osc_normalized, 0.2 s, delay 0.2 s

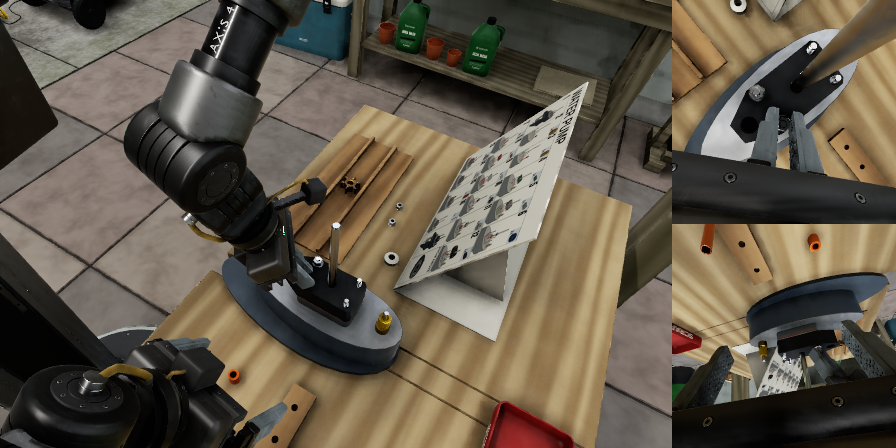R 466 -7 992, 17 56 -81, -96 29 0, 110. L 473 173 948, 39 21 -90, 48 -88 0, 12. Base. Camera 602 -128 1468, -18 61 -77, 94 34 5

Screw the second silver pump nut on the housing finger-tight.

[0.000, 0.000, 0.000, 0.000, 0.000, 0.000, -0.99, -0.002, -0.001, 0.000, -0.001, 0.000, -0.239, 1.00, 0.000, 0.000, 0.000]
